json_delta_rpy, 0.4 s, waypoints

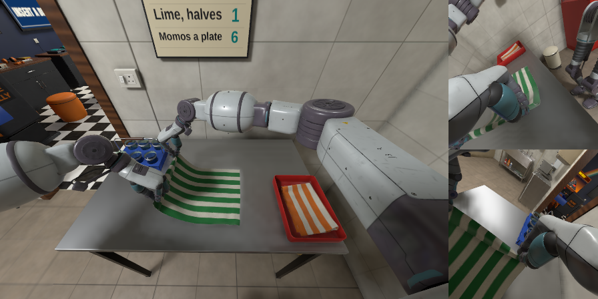R 684 245 996, 0 0 -100, 0 100 0, 0, tips 18 48 153, 30 61 154, 6 64 154. L 454 245 995, 0 0 -100, 1 100 0, 0, tips 22 -42 152, 29 -59 154, 7 -55 151. Base. Head 0 43. Camera 167 -1 1502, 73 0 -68, 0 -100 0

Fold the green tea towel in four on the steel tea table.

{"right": {"position": {"x": 0.0, "y": 1.4, "z": 0.4}, "rotation": {"roll": 0.1, "pitch": -0.1, "yaw": 0.0}, "thumb": {"thumb_x": 7.6, "thumb_y": 31.3, "thumb_z": -14.2}, "index": {"index_x": -1.4, "index_y": -21.2, "index_z": -10.1}, "middle": {"middle_x": 1.1, "middle_y": -11.0, "middle_z": -6.0}}, "left": {"position": {"x": -0.1, "y": 0.2, "z": 0.0}, "rotation": {"roll": 0.1, "pitch": 0.0, "yaw": 0.0}, "thumb": {"thumb_x": 2.9, "thumb_y": -30.0, "thumb_z": -12.2}, "index": {"index_x": -0.1, "index_y": 18.8, "index_z": -9.3}, "middle": {"middle_x": -0.1, "middle_y": 4.7, "middle_z": -2.6}}, "base": {"forward": 0.0, "left": 0.2, "turn_left": 0.0}}
